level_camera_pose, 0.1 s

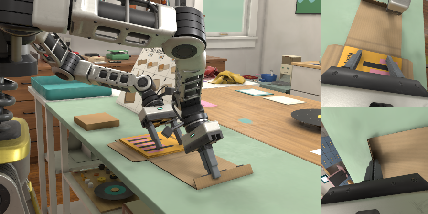R 141 380 881, 32 82 -47, -46 57 68, 2. L 36 372 1092, 39 72 -57, -83 0 -56, 70. Base. Camera 402, 0 23 97, 100 -2 0
R535595470532582453454557568002 L509593523539572443417500444070 B500500500

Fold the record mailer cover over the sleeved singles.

R535592470533581452455558567000 L509595523
